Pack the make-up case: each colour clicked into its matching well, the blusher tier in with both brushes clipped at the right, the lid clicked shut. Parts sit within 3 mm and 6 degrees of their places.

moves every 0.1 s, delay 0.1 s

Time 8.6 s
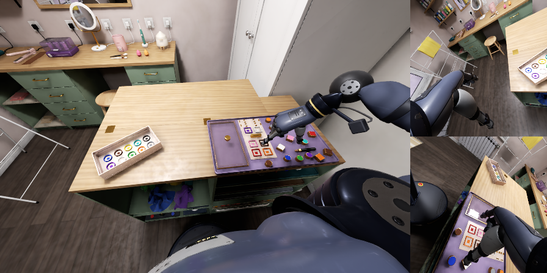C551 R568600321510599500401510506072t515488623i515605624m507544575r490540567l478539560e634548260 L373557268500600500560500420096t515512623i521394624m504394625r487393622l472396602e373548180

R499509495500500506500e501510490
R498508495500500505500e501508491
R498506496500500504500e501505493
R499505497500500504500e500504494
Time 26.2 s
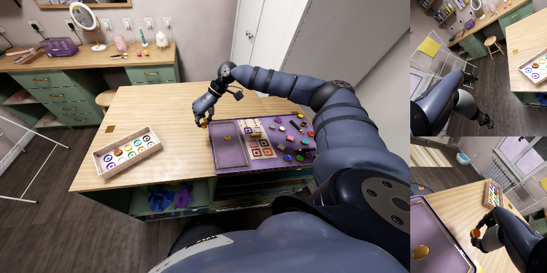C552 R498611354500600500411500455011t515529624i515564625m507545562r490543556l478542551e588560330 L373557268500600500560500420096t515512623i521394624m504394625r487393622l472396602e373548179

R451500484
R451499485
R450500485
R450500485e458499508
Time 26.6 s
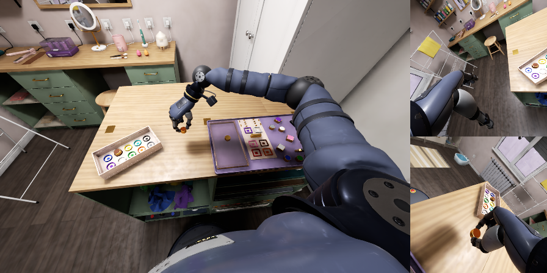C551 R473611347500600500411500455011t515529624i515564625m507545562r490543556l478542551e568561337 L373557268500600500560500420096t515512623i521394624m504394625r487393622l472396602e373548179

R450500484e456497506
R451499484e457499503
R451500485e456501500
R451501485e453500498
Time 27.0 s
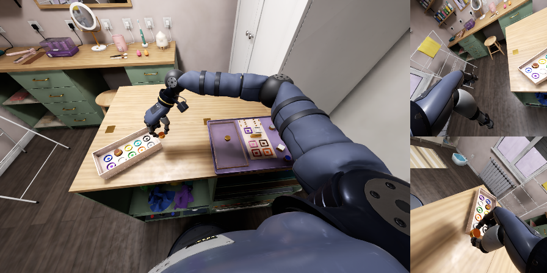C551 R454611341500600500411500455011t515529624i515564625m507545562r490543556l478542551e553560338 L373557268500600500560500420096t515512623i521394624m504394625r487393622l472396602e373548179

R453504485e455500495
R460506488
R470509491
R483509494
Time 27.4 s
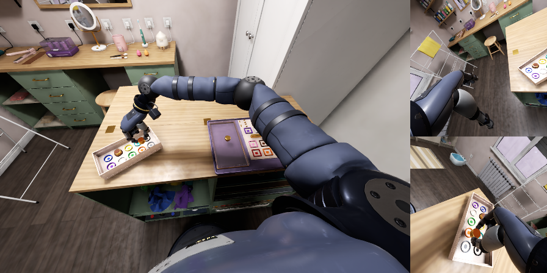C551 R434614335500600500411500455011t515529624i515564625m507545562r490543556l478542551e531561336 L373557268500600500560500420096t515512623i521394624m504394625r487393622l472396602e373548179

R493507498
R499504500
hold
hold
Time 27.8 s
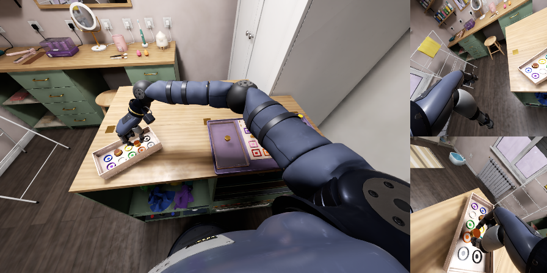C552 R431616334500600500411500455011t515529624i515564625m507545562r490543556l478542551e529563335 L373557268500600500560500420096t515512623i521394624m504394625r487393622l472396602e373548179

R500509500t501515496i502486496
R500517501t501516496i502485496
R501520501
R501518501
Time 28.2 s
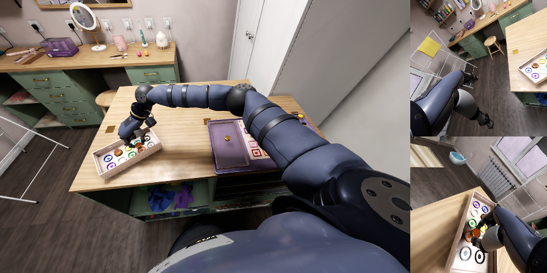C551 R432621334500600500411500455011t515529624i515564626m507545562r490543556l478542551e529565334 L373557268500600500560500420096t515512623i521394624m504394625r487393622l472396602e373548179

R500513500i502484495
R500507499
R500505500
R500505500e500499500
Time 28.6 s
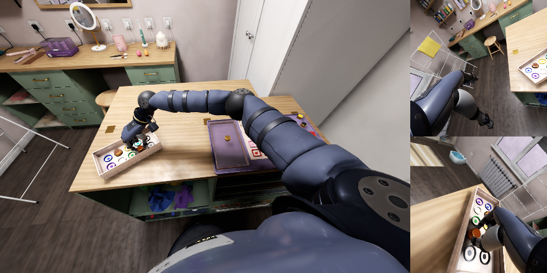C551 R432626334500600500411500455011t515529625i515564626m507545562r490543556l478542551e529568334 L373557268500600500560500420096t515512623i521394624m504394625r487393622l472396602e373548179

R500504500
R500503500
R500505500
R500505500
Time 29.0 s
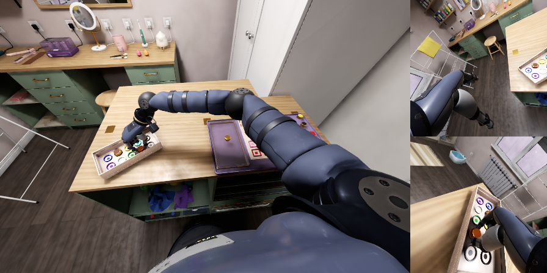C551 R431627335500600500411500455011t515529625i515564626m507545562r490543556l478542551e528568334 L373557268500600500560500420096t515512623i521394624m504394625r487393622l472396602e372548180

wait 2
R500502500t500508498i501492498
R500500500t500501500i500500501
R500497500t500499500i500501500
R501494500t500498500i500503500
R500488500t500497499i500503499
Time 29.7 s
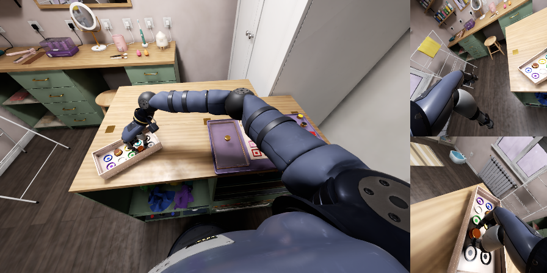C552 R432626334500600500411500455014t515527625i515566626m507545562r490543556l478542551e529567334 L373557268500600500560500420096t515512623i521394624m504394625r487393622l472396602e373548179

R502481500t500495499i500505499m500500502r500499502l500499501
R511475501t500497500i500503500m500499506r500497503l501497503
R522472504i500502500r500499505l500499503
R537479507m499500506r500499504l500500504e538487509
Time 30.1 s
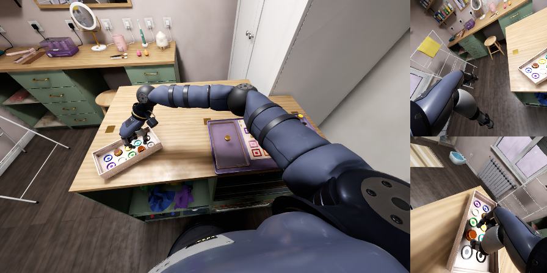C551 R435617335500600501411500455020t515523624i515570625m507544566r490541558l478540553e535563336 L373557268500600500560500420096t515512623i521394624m504394625r487393622l472396602e373548180

R548489510m499500506l501499505e546490508
R554497511m500499505r500500502l500500503
R554499511r500500502l500500502
R553500510r500500502l500500502
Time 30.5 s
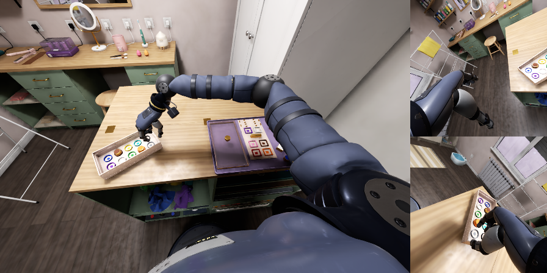C552 R455613339499600501411500455019t515523625i515571625m506543573r490541562l478540557e556561338 L373557268500600500560500420096t515512623i521394624m504394625r487393622l472396602e373548179

R553501510t500499500i500501500r500500502l501500501e549499494
R554501510r500500502l501500501e548499491
R554500510r500500502l501499501e547499488
R553501510e543500486
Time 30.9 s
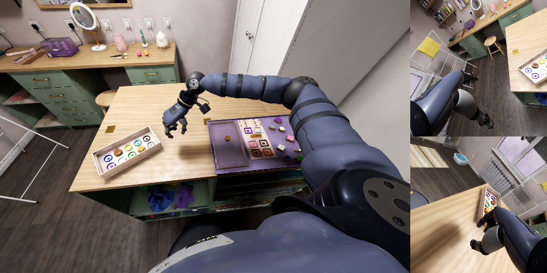C551 R479613343499600501411500455020t514522625i515572625m507543574r490541565l479540559e577561334 L373557268500600500560500420096t515512623i521394624m504394625r487393622l472396602e373548179

R553500511m500500501e541498484
R553500510e539497482
R553501510e537498480
R553500510e533497480
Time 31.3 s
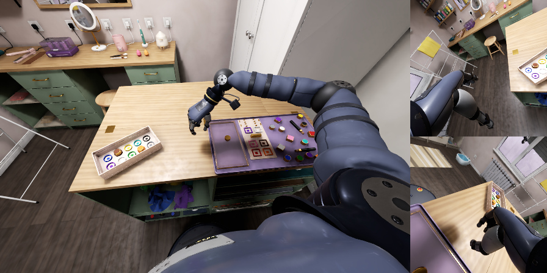C552 R502613348499600501411500455020t514522625i515572625m507543574r490541566l479539560e595560326 L373557268500600500560500420096t515512623i521394624m504394625r487393622l472396602e373548179

R553500510e532498478
R553500511e529497478
R553501511t501499500e526496478
R553500510e524495478
